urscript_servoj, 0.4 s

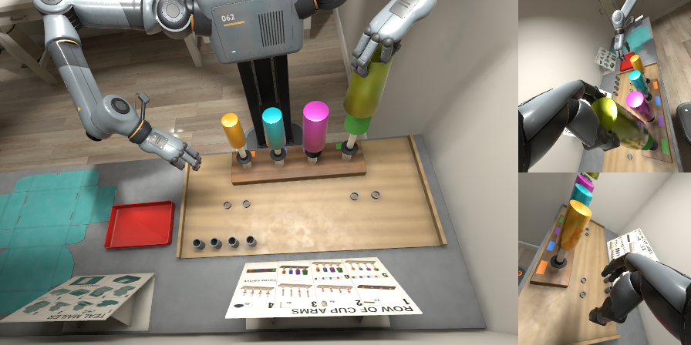R joints 51 111 -67 118 -45 43 121, 441 -257 275, 0 1 -100, 50 87 1, 68, tips 17 4 123, 27 89 125, 6 89 125, -13 41 67. L joints 95 120 -75 117 -41 73 139, 391 252 489, 2 0 -100, -50 86 -1, 64, tips 17 -7 124, 27 -88 125, 6 -86 124, -13 -42 57. Torso joints 698. Base. Camera 848 23 948, -44 -9 -89, 9 99 -14
servoj([0.8962, 1.9286, -1.1693, 2.0666, -0.7821, 0.7548, 2.1084]) # right
rq_move(74) # right
set_thumb([0.017, 0.004, 0.123]) # right
set_index([0.027, 0.089, 0.125]) # right
set_middle([0.006, 0.089, 0.125]) # right
set_ring([-0.013, 0.041, 0.067]) # right
servoj([1.6524, 2.0963, -1.3092, 2.0479, -0.7212, 1.2700, 2.4266]) # left
rq_move(84) # left
set_thumb([0.017, -0.007, 0.124]) # left
set_index([0.027, -0.088, 0.125]) # left
set_middle([0.006, -0.086, 0.124]) # left
set_ring([-0.013, -0.042, 0.057]) # left
set_torso([0.698])
set_base([0.000, 0.000, 0.0000])

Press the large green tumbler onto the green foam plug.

rq_move(73) # right
set_index([0.028, 0.089, 0.125]) # right
set_ring([-0.013, 0.040, 0.066]) # right
servoj([1.6343, 2.1290, -1.3295, 2.0716, -0.7167, 1.2498, 2.3906]) # left
rq_move(124) # left
set_thumb([0.020, -0.039, 0.119]) # left
set_index([0.026, -0.071, 0.124]) # left
set_middle([0.006, -0.071, 0.122]) # left
set_ring([-0.013, -0.041, 0.057]) # left
set_base([0.000, 0.000, -0.0004])
